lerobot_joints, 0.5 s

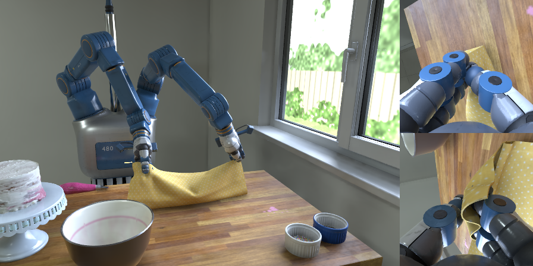R joints -33 68 -3 103 -130 46 -31, 551 95 134, 79 2 -61, -61 -1 -79, 0, tips 0 -5 117, 16 10 120, -16 9 120. L joints -7 70 -50 63 -4 56 154, 556 421 153, -18 47 -86, 93 -20 -30, 0, tips 0 4 116, 16 -6 119, -18 -8 119. Torso joints 360. Camera 1453 34 469, -94 26 -23, 26 96 1
{"right_j1.pos": -33.4, "right_j2.pos": 68.4, "right_j3.pos": -3.2, "right_j4.pos": 102.7, "right_j5.pos": -129.7, "right_j6.pos": 46.2, "right_j7.pos": -30.8, "right_grip.pos": 0, "right_thumb_x.pos": 0.0, "right_thumb_y.pos": -5.4, "right_thumb_z.pos": 116.8, "right_index_x.pos": 16.5, "right_index_y.pos": 9.7, "right_index_z.pos": 120.4, "right_middle_x.pos": -16.3, "right_middle_y.pos": 9.0, "right_middle_z.pos": 120.1, "left_j1.pos": -7.3, "left_j2.pos": 69.6, "left_j3.pos": -49.9, "left_j4.pos": 62.6, "left_j5.pos": -4.5, "left_j6.pos": 56.1, "left_j7.pos": 153.6, "left_grip.pos": 0, "left_thumb_x.pos": 0.0, "left_thumb_y.pos": 4.4, "left_thumb_z.pos": 115.8, "left_index_x.pos": 15.9, "left_index_y.pos": -5.9, "left_index_z.pos": 118.7, "left_middle_x.pos": -18.0, "left_middle_y.pos": -7.7, "left_middle_z.pos": 119.3, "t1.pos": 360.0}

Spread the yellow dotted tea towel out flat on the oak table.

{"right_j1.pos": -33.4, "right_j2.pos": 68.4, "right_j3.pos": -3.2, "right_j4.pos": 102.7, "right_j5.pos": -129.7, "right_j6.pos": 46.2, "right_j7.pos": -30.7, "right_grip.pos": 0, "right_thumb_x.pos": 0.0, "right_thumb_y.pos": 0.1, "right_thumb_z.pos": 113.4, "right_index_x.pos": 15.0, "right_index_y.pos": 4.9, "right_index_z.pos": 118.3, "right_middle_x.pos": -14.8, "right_middle_y.pos": 4.7, "right_middle_z.pos": 118.5, "left_j1.pos": -7.9, "left_j2.pos": 66.5, "left_j3.pos": -49.1, "left_j4.pos": 69.7, "left_j5.pos": -3.9, "left_j6.pos": 51.0, "left_j7.pos": 152.3, "left_grip.pos": 0, "left_thumb_x.pos": 0.0, "left_thumb_y.pos": -0.3, "left_thumb_z.pos": 112.8, "left_index_x.pos": 15.6, "left_index_y.pos": -4.6, "left_index_z.pos": 117.9, "left_middle_x.pos": -15.7, "left_middle_y.pos": -4.1, "left_middle_z.pos": 117.9, "t1.pos": 360.0}
